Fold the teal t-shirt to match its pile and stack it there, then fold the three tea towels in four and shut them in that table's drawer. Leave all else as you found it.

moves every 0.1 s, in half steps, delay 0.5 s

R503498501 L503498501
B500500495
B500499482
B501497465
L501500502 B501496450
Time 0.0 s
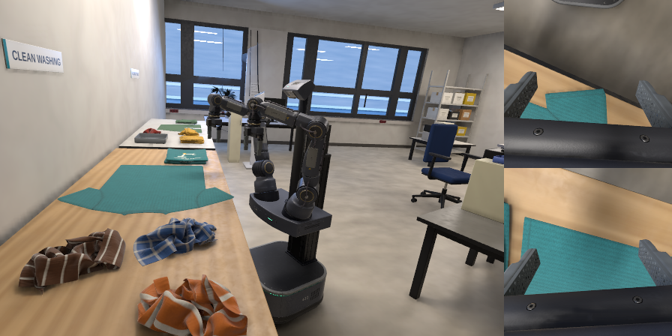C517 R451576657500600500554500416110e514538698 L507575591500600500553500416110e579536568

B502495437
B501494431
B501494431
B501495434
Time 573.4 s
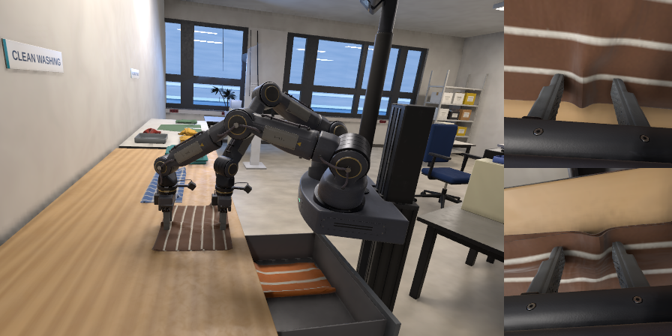C517 R482625491499600500514500401052e516503524 L432625486500600500514500401052e495524469

hold
R503504501498500501496 L501500502500500500496
hold
hold
hold
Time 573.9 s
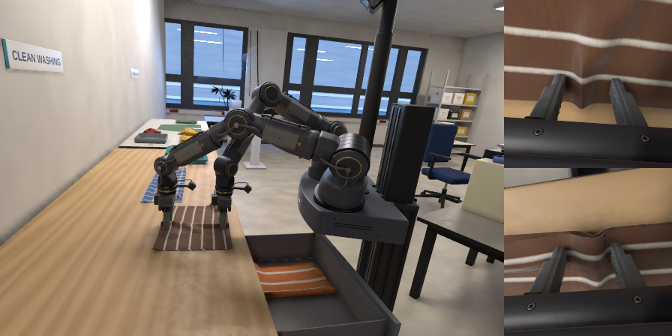C517 R482625491499600500514500401045e516503524 L432625486500600500514500401045e495524469

R503504501500500500496 L502500499500500500496
hold
hold
hold
R503504501500500500496 L503500501499500503496
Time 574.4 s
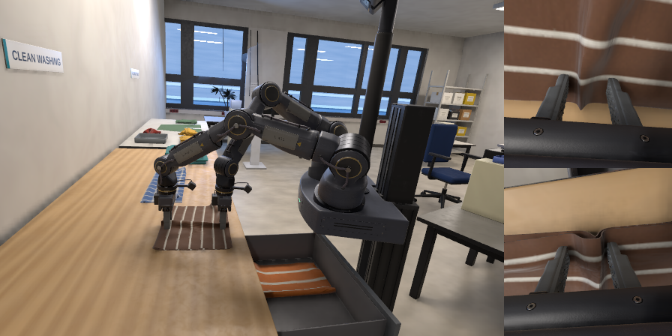C517 R482625491498600499514499401041e516503524 L432625486500600500514500401041e495524469

hold
L503500501500500500500
hold
R503504501500500500496 L502500499500500500496
hold
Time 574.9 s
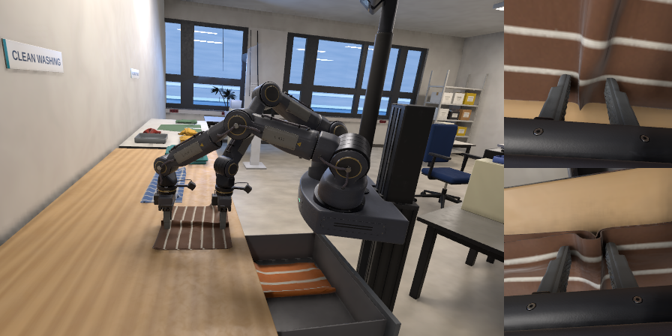C517 R482625491498600499514500401038e516503524 L432625486500600500514500401038e495524469

hold
hold
R503504501500500500495 L501500502500500500496
hold
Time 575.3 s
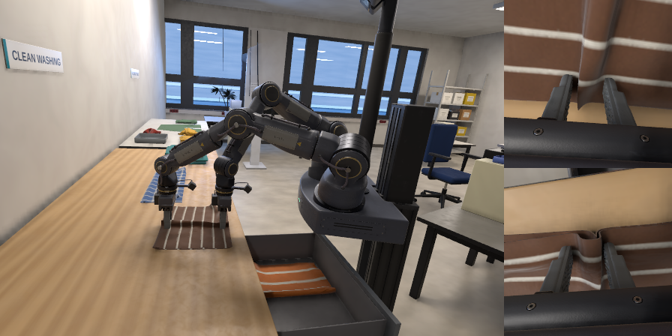C517 R482625491498600500514500401034e516503524 L432625486500600500514500401034e496524469

hold
hold
R503504501500500500496 L502500499500500500497
L502500499500500500497
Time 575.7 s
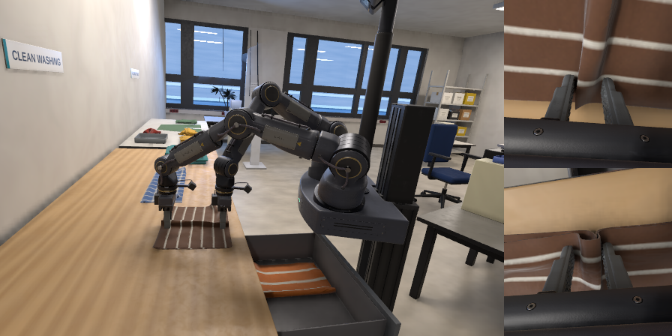C517 R482625491498600500514500401026e516503524 L432625486500600500514500401026e496523469

hold
hold
hold
hold
hold
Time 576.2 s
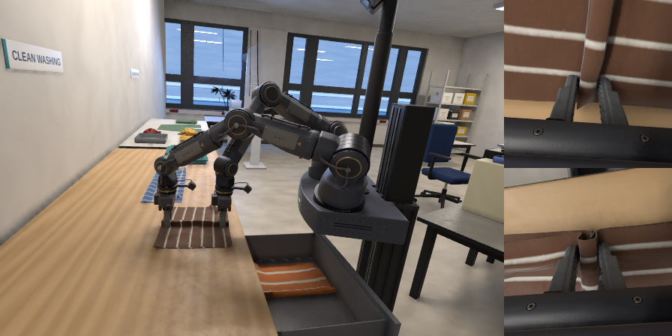C517 R482625491499600500514500401022e516503524 L431625486500600500514500401023e496524469

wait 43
R503504501500500500496 L503500501500500500495
hold
hold
hold
hold
hold
R503504501500500500495 L503500501500500500496
hold
hold
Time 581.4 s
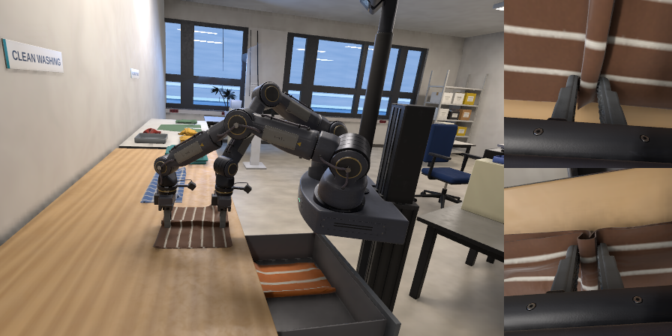C517 R482625491499600500514500401019e516504524 L432625486500600500514500401018e495524469

hold
R502504503500500500495 L502500499500500500495
hold
hold
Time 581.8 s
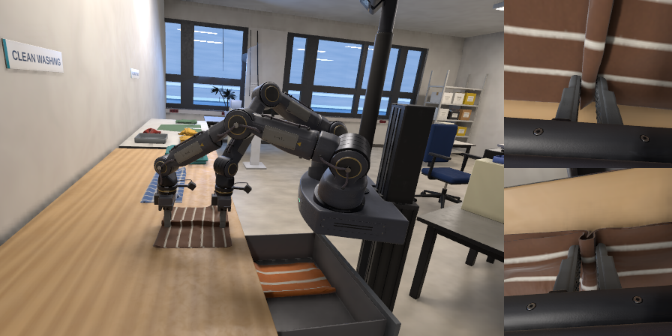C517 R482625491499600500514500401016e516504524 L432625486500600500514500401016e495524469

hold
R504504502501500502490 L503500501498500501494
hold
R502504503500500500493
hold
R502504503500500500493
hold
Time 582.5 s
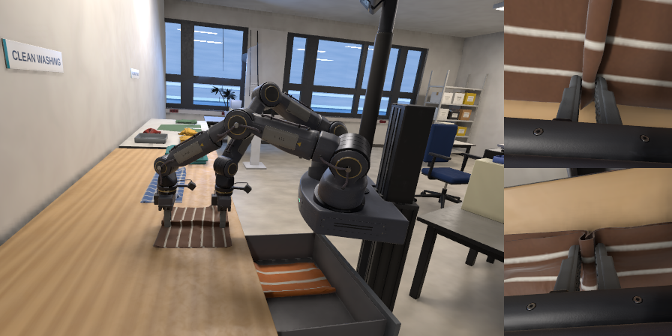C517 R481625491499600499514500401015e516504524 L431625486500600500514500401015e495524469

hold
hold
hold
R503502505 L503498501
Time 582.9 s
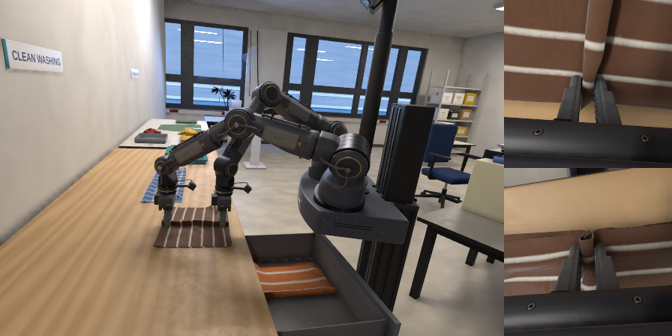C517 R481625491499600499514499401014e516503524 L432625486500600500514500401014e496524469

R503500505
R502498503 L503496501
R503496501 L503494501
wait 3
R503496501500500500515 L502496499500500500515
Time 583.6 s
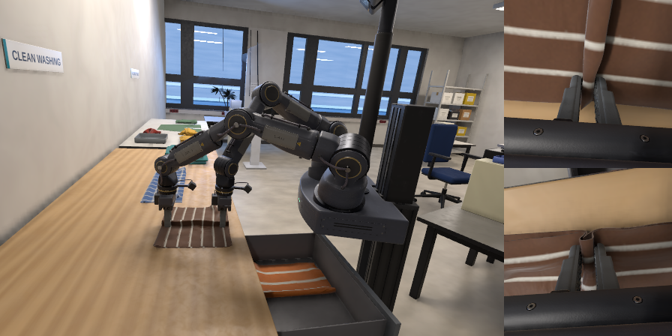C517 R481625491498600499514499401014e516503525 L432625486500600500514500401014e496523469

R502496499500500500508 L502494499500500500509
R502496496 L502494496
R503498493500500500515 L503496493500500500511
R503498493 L504498491
R503500493 L502498492
L502500496
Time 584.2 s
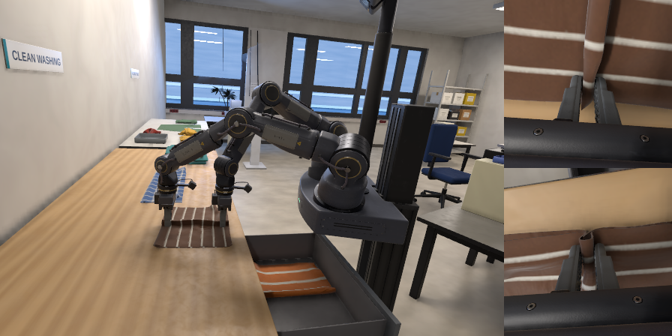C517 R482624491498600500514500401013e516503524 L432624486500600500514500401014e496523469

L502500499
R502502499 L503502501
R503506501 L503504501
R503506501 L503506501
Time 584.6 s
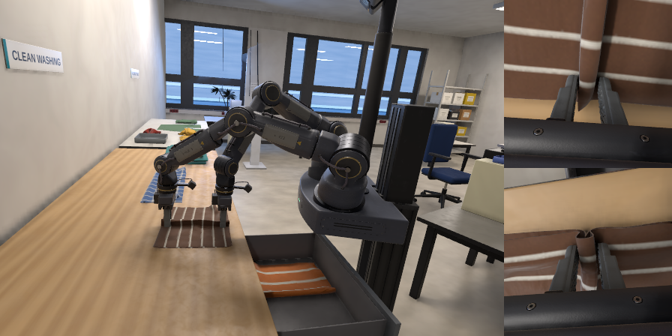C517 R482624490499600500514500401022e517503524 L432624485500600500514500401023e496522468

R503506501 L503504501
hold
hold
hold
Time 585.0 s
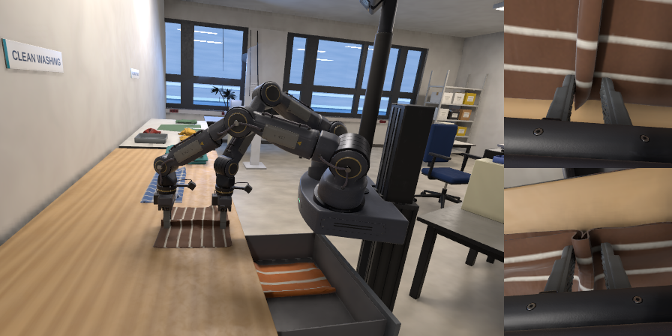C517 R482624490499600500514500401028e517503523 L432624484500600500514500401028e496522468

R502504503500500500496 L501502502500500500496
R500506504500500500491 L502502503500500500492
R502506506 L503502505
R502506506500500500490 L502502506500500500495
R503504508 L502502506
R503504508501500502497 L502502506500500500497
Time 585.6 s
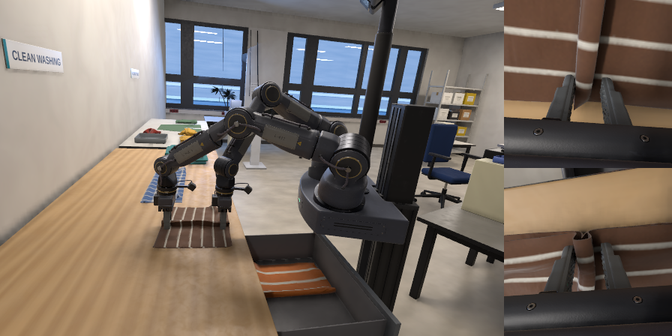C517 R482625489499600500514500401028e516504523 L432625484500600500514500401028e495523468

R503504508
R503504508500500500494 L503502505500500500495
R501504509 L503502505
R501504509 L502502506500500500495
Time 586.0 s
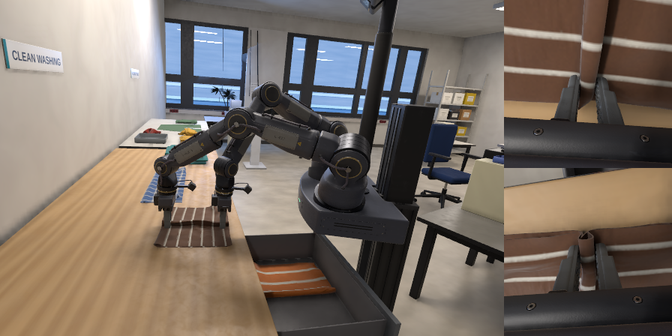C517 R482625490499600499514499401017e516504524 L432625485500600500514500401017e495523468

R501504509 L503502508
R502504511502500499493
L503502505
R503504508 L503502505
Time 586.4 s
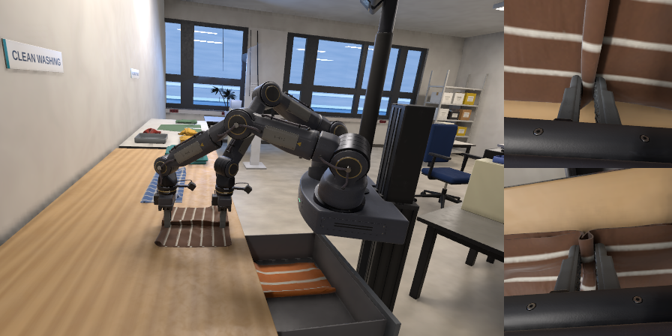C517 R482625491498600499514499401015e516503524 L432625485500600500514500401013e496524469

L502502503500500500490
L502502503
hold
hold
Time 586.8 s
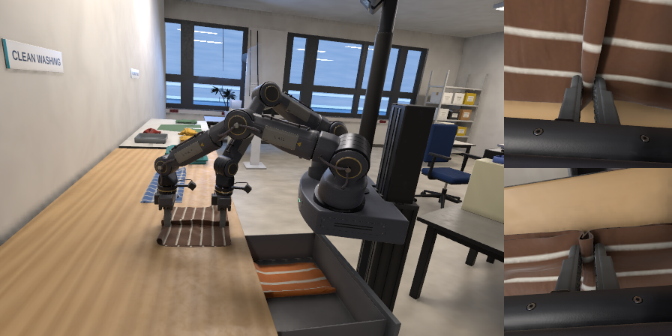C517 R481625492498600499514499401014e516503525 L431625486500600500514500401012e496524469

hold
hold
hold
L502502499
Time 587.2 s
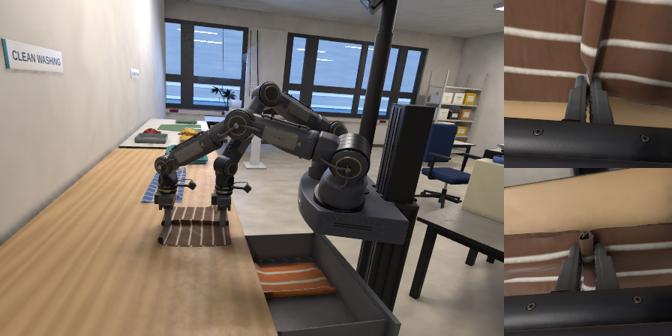C517 R481625492499600499514499401014e516503525 L431625487500600500514500401004e496524470

R503502505 L502500499
R503500505 L503498501
R505498504 L501496502
hold
R504498502 L502494499
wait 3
R503502501500500500514
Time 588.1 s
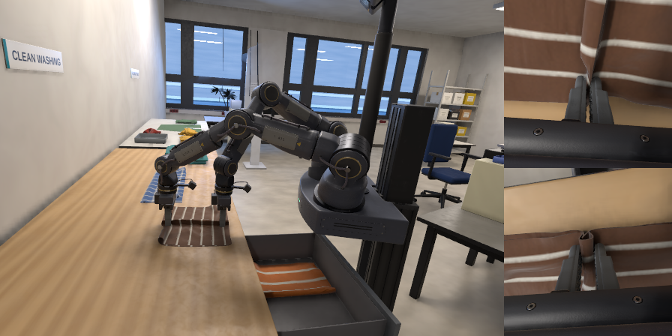C517 R481625492499600499514500401014e516503525 L431625487500600500514500401004e496524470

R502504499500500500503
R502504499
R502504499500500500504
hold
R503504501
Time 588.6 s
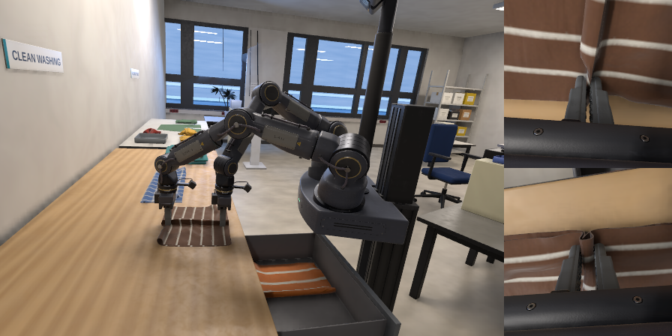C517 R481624493499600500514500401013e516503525 L431624487500600500514500401004e496523470

hold
R503504501501500502506
hold
R502506503498500501506
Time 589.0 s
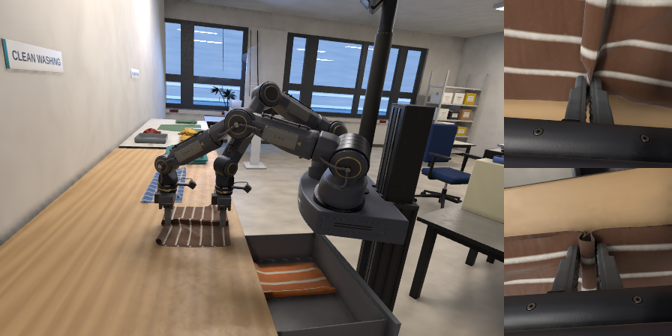C517 R481625492499600500514500401017e516503525 L431624487500600500514500401004e496523470

hold
R504506502500500500507
hold
R503506501500500500506
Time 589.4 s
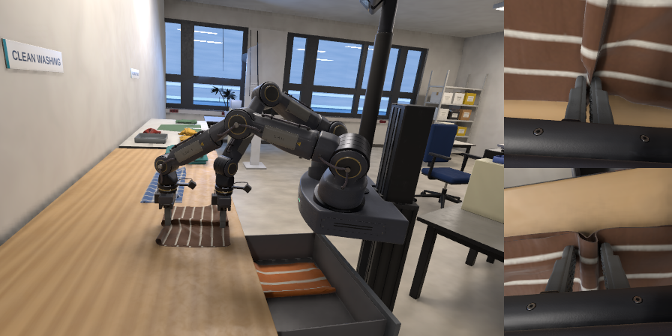C517 R481625492499600500514500401027e516503525 L431624487500600500514500401004e496524470

hold
R501506502500500500507
hold
hold
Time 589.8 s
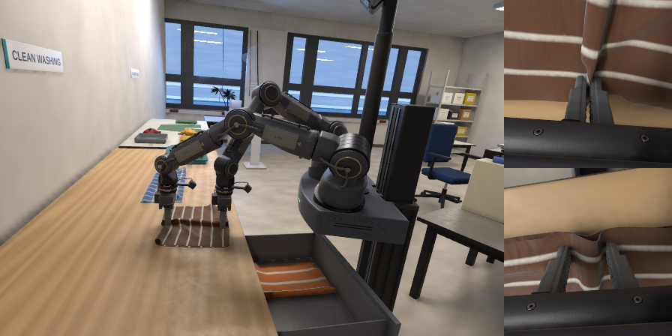C517 R481625492498600499514500401040e516503525 L431624487500600500514500401004e496524470

hold
hold
hold
hold
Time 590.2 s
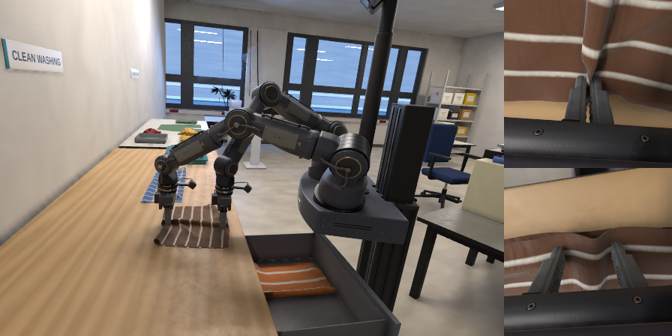C517 R481625492498600500514500401052e516503525 L432624487500600500514500401004e496524470

hold
R501502502
R501496502
R503492501
R503488501500500500507
R502486496
R504488491500500500510
R504498488
R505506490
R504512495
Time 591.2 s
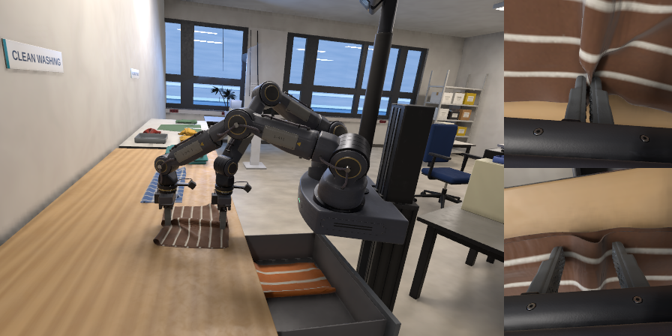C517 R481624492499600500514500401052e517502525 L431624487500600500514500401004e496523470

R502512499
R500510500
R502506499
hold
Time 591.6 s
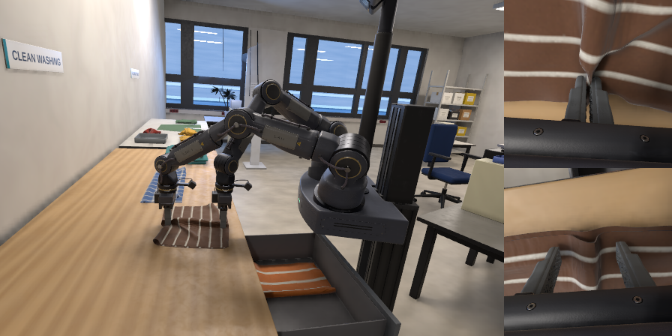C517 R482623491499600500514500401062e517502524 L431624487500600500514500401004e496523470

hold
R503506501498500501494
hold
hold
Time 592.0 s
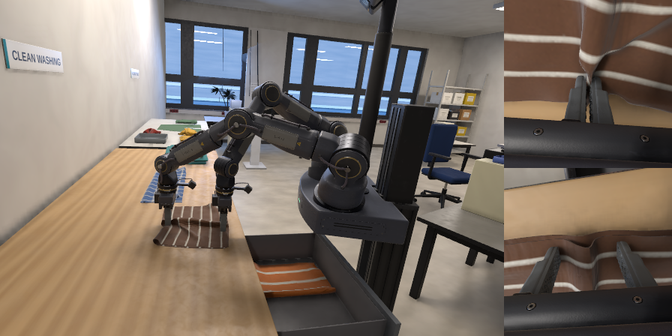C517 R482625490499600500514500401062e517503523 L431624487500600500514500401004e496523470

R503506501500500500500
hold
hold
hold
R503506501
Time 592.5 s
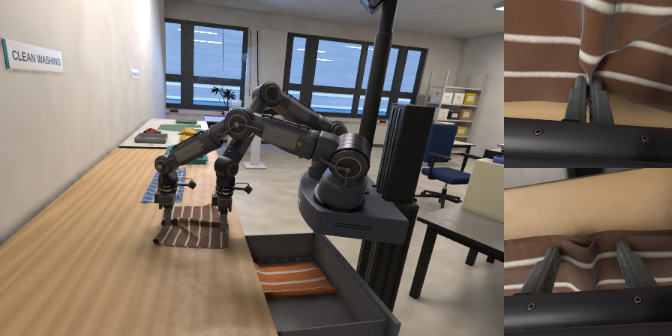C517 R482625490498600499514500401062e517503523 L431624487500600500514500401004e496524470

R503506501500500500495
hold
hold
hold
R503506501500500500495
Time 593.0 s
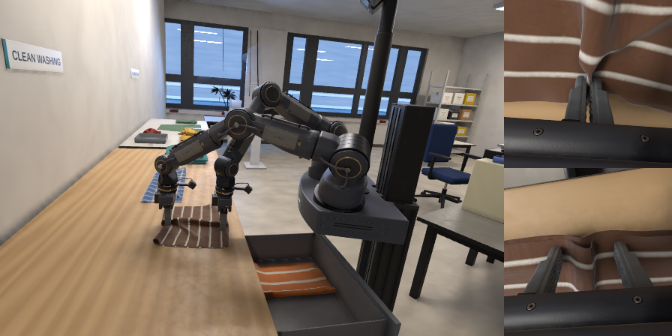C517 R482625490498600500514500401057e517503523 L431624487500600500514500401004e496524470

hold
hold
hold
R503506501500500500495
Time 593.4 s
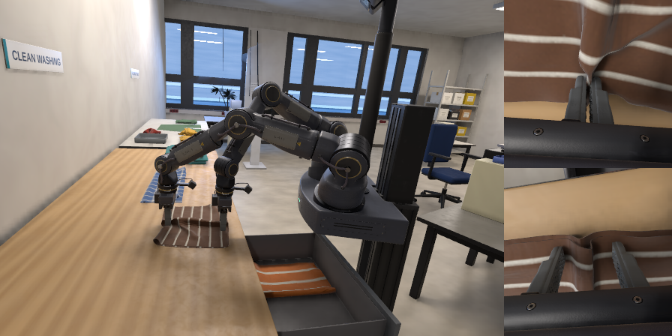C517 R482625490498600500514500401052e517503523 L431624487500600500514500401004e496524470

hold
hold
hold
R503506501498500501494
hold
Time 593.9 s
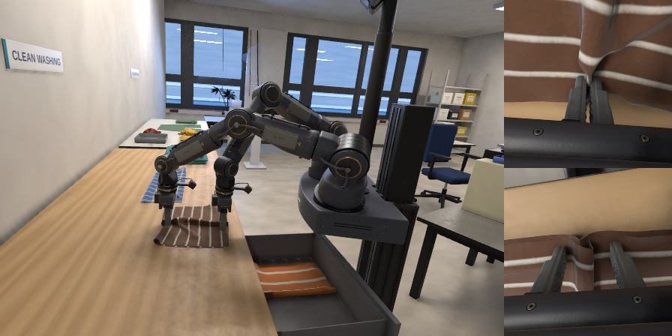C517 R482625490498600500514500401043e517503523 L431624487500600500514500401004e496524470

R504506502500500500500
hold
R503506501500500500496
hold
hold
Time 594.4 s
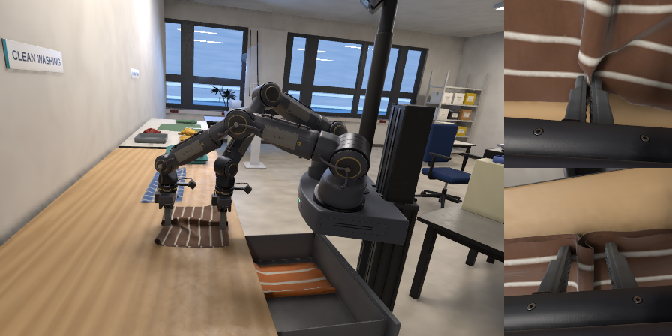C517 R482625490498600499514500401037e516503523 L431624487500600500514500401004e496524470

hold
R504506502500500500494
hold
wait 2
R504506500500500500495
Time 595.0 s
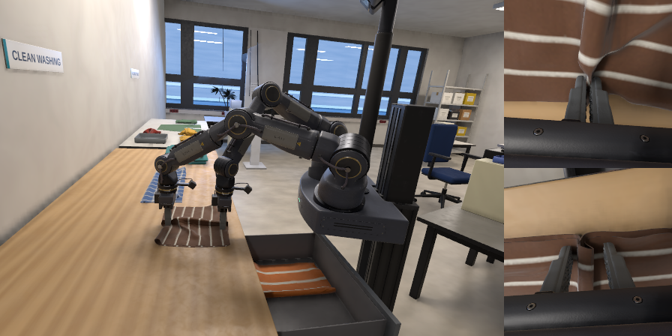C517 R482625490498600500514500401034e517503523 L431624487500600500514500401004e496524470

hold
hold
hold
R506506501500500500494
hold
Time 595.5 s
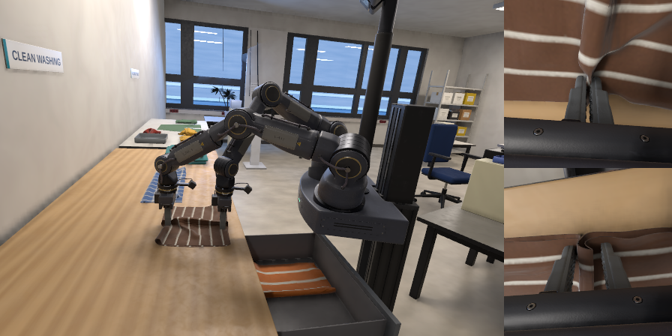C517 R482625490498600500514500401028e517503523 L431624487500600500514500401004e496524470

hold
hold
R503506501500500500495
hold
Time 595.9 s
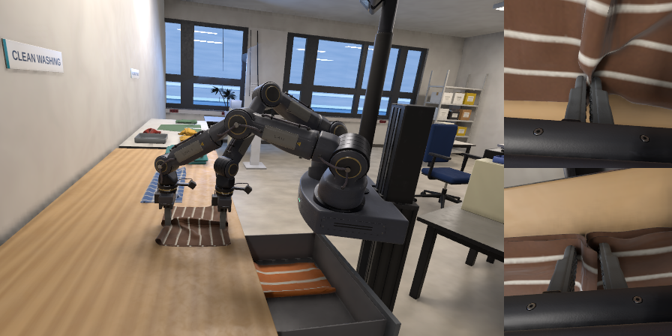C517 R482625490498600500514500401019e517503523 L431624487500600500514500401004e496524470

hold
hold
R504506500500500500494
hold
R504506500
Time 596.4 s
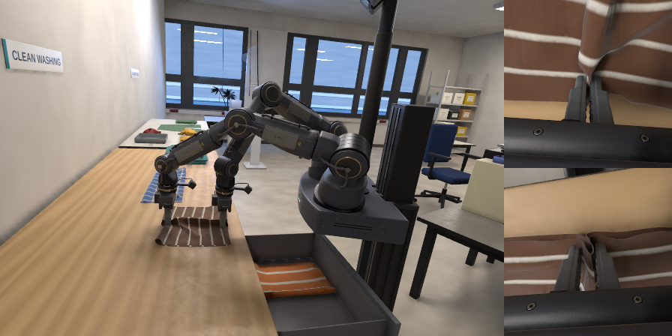C517 R482625490498600500514500401015e517503523 L431624487500600500514500401004e496524470

hold
R504506500500498500497
hold
hold
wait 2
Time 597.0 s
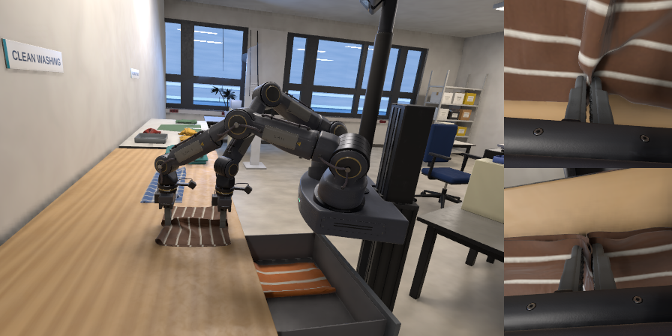C517 R482625490498600500514500401009e517503523 L431624487500600500514500401004e496524470

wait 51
R504504500
R504502500
hold
R504500500
R504498500
hold
hold
hold
R503488501 L503488501
R503476501 L502476499
R502464499 L502464499
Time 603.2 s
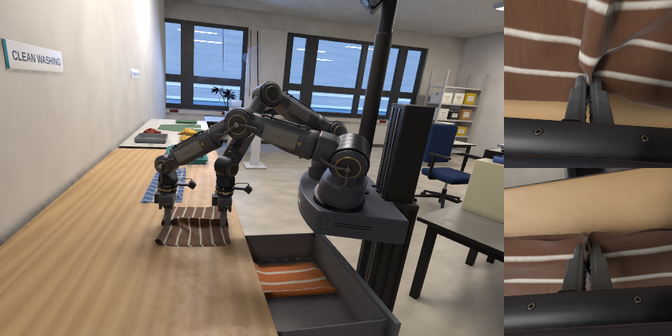C517 R482625490498600500515500401005e517503523 L431624487500600500514500401004e496523470

R500458500 L503458501
R499454503 L503452501501500502500
R499454506e507476526 L503452498501498502500
R499452506500498500500e507478526 L501454494
R500454504e510478520 L500456493498498501500
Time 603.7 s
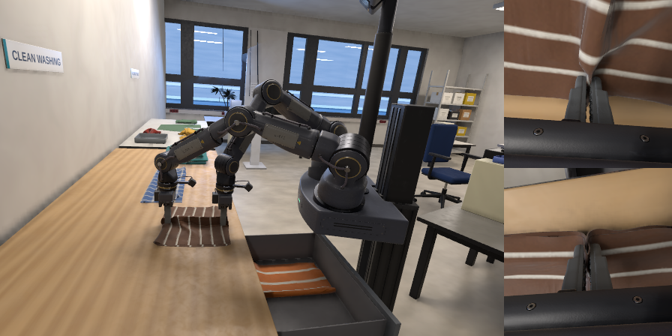C517 R482622490498600500515500401005e518501523 L431622487500600500514500401004e496522469

R501464502e509482511 L501464494
R503476501e504490507 L502474499
Re500496504
L502496499
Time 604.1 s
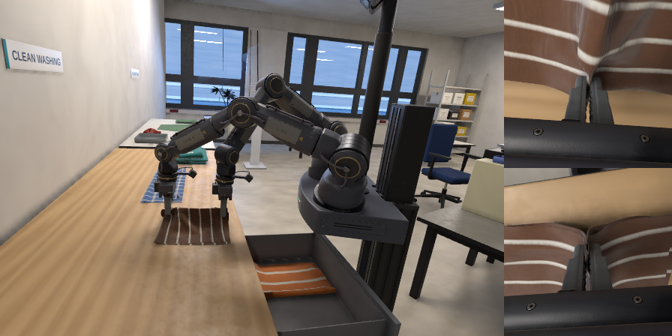C517 R482613490498600500515500401005e520496526 L431612486499600500515500401004e498515469

hold
hold
hold
hold
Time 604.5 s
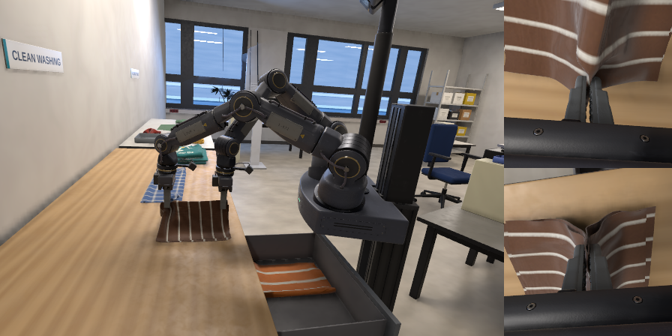C517 R481606491498600500515500401005e522491530 L431606486499600499515500401004e499510468

R501480502500498500500 L503482501501498502500
R500462504 L503464501
R502444506500498500500 L504444500499498503500
R504438507500498500500 L504436495498498501500
R505434504500496500500 L505432492
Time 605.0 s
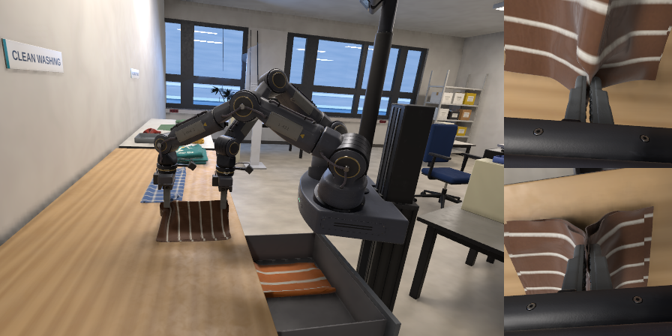C517 R481606491498600500515500401005e522491530 L431606485499600499515500401004e499510468

R507438503 L507438488500496500500
R507446500500498500500 L509446487
R509450499500498500500 L512450485499496503500
R521454492 L521452482
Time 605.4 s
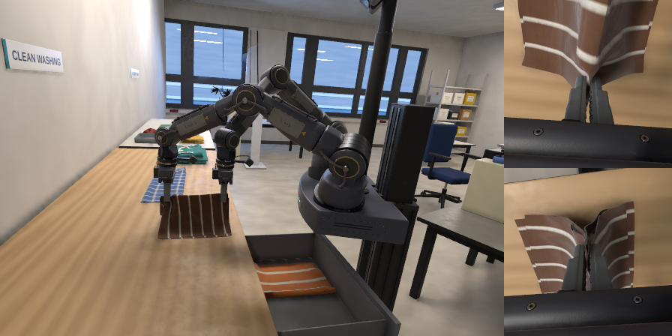C517 R481598492498600500517500401005e524488532 L431598485497600500517500401004e501506467

R533458481500498500500 L536454475499498503500
R544466469500496500500 L544464465
R550474463 L548474460498498501500
R549486462 L546486461
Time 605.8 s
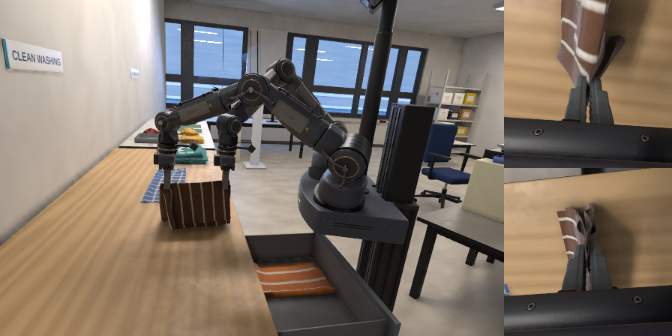C517 R482586492498600500519500402005e529481535 L432586483497600500519500402004e504498465

R544494465 L543492463
R542496466 L542496461500500500500
R541496464 L541496460
R542494461 L541494457
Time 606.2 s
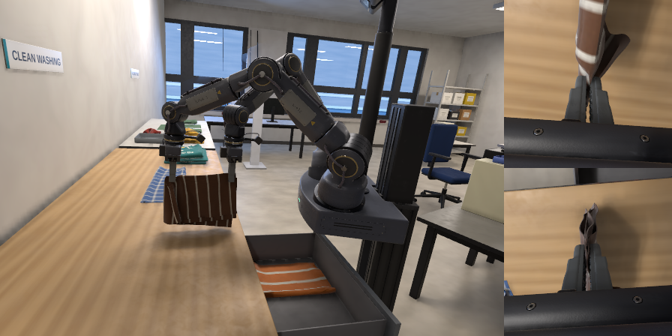C517 R489578488498600499521500402005e534476536 L439578477495600499520500402004e511487462

R542496459 L541496457
R543498456 L543496456
R543498451 L544496453
R540498451 L543494451
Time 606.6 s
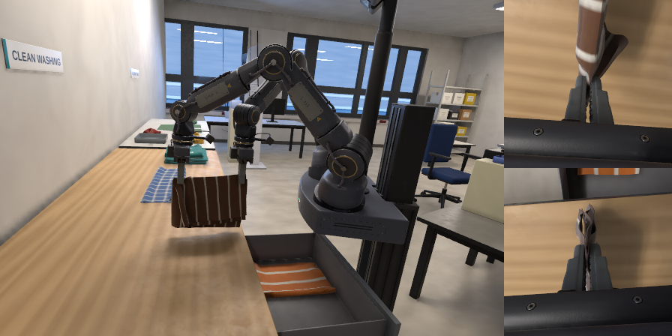C517 R498577480498600500521500402005e538474532 L448577469495600499521500402004e517479457

R540496448 L544496450
R542496447 L543498449
R540496448 L543500449
R532498461 L532498461
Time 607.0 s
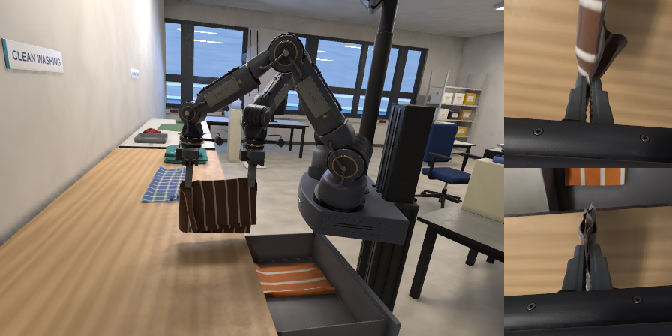C517 R507576470498600500521500402005e542473525 L457576458494600499521500402004e524472449

R523498473 L522498474
R513498487 L511498488
hold
hold
